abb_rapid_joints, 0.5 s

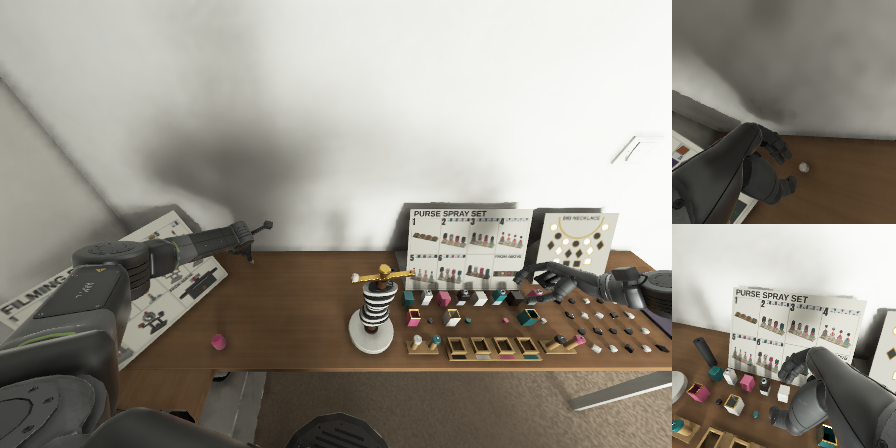R joints 69 62 -88 60 141 -50 -31, 531 -386 963, -14 56 -82, 97 24 0, 41, tips 14 19 124, 24 75 125, 6 74 125, -10 41 66, -22 40 59. L joints 60 51 -90 61 41 -53 91, 537 508 822, 0 -1 -100, -58 -82 1, 23, tips 15 -28 124, 23 -66 125, 6 -66 125, -10 -40 66, -21 -39 59. Torso joints 396. Base. Head 15 42. Camera 73 22 1496, 72 20 -66, 26 -97 0
T_ROB_R: MoveAbsJ [68.8,61.6,-87.6,60.0,141.5,-49.6,-31.0], vmax, fine, tool0;
T_ROB_R: g_MoveTo 40.6;
T_ROB_R: Set_thumb [14.2,19.1,123.9];
T_ROB_R: Set_index [23.5,74.8,124.9];
T_ROB_R: Set_middle [6.4,74.5,125.1];
T_ROB_R: Set_ring [-9.7,40.5,65.8];
T_ROB_R: Set_little [-21.7,39.5,59.2];
T_ROB_L: MoveAbsJ [60.4,51.1,-90.2,61.2,41.1,-52.9,91.0], vmax, fine, tool0;
T_ROB_L: g_MoveTo 23.4;
T_ROB_L: Set_thumb [15.0,-27.6,124.4];
T_ROB_L: Set_index [23.3,-65.9,125.1];
T_ROB_L: Set_middle [6.3,-66.0,125.3];
T_ROB_L: Set_ring [-9.5,-40.3,65.7];
T_ROB_L: Set_little [-21.4,-39.3,59.4];
Set_torso [396.0];
Set_base [0.0,0.0,0.0];
Set_head [15.1,41.5];

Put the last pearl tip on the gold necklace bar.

T_ROB_R: MoveAbsJ [68.8,61.7,-87.6,60.1,141.5,-49.6,-31.0], vmax, fine, tool0;
T_ROB_R: g_MoveTo 40.9;
T_ROB_R: Set_thumb [13.7,19.2,123.8];
T_ROB_R: Set_middle [6.4,75.1,125.0];
T_ROB_R: Set_ring [-9.7,40.6,65.4];
T_ROB_R: Set_little [-21.3,39.5,58.6];
T_ROB_L: MoveAbsJ [57.2,44.1,-89.6,48.2,41.6,-47.0,88.6], vmax, fine, tool0;
T_ROB_L: g_MoveTo 23.3;
T_ROB_L: Set_thumb [14.8,-28.4,124.6];
T_ROB_L: Set_index [23.3,-66.0,125.1];
T_ROB_L: Set_middle [6.3,-66.1,125.3];
T_ROB_L: Set_ring [-9.6,-39.7,64.9];
T_ROB_L: Set_little [-21.2,-38.5,58.8];
Set_base [0.1,-0.1,0.0];
Set_head [15.2,41.5];
